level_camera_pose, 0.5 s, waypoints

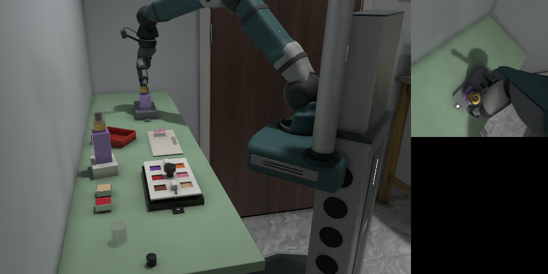R -223 301 1297, 10 83 -54, -25 55 80, 24, tips 15 19 124, 15 74 125, 6 43 74. Camera 1218, 0 36 93, 100 0 0
R444575574510583446475555580024t500500500i500500500m500500500

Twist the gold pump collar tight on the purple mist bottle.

R444576573535593505408534519025i501500500
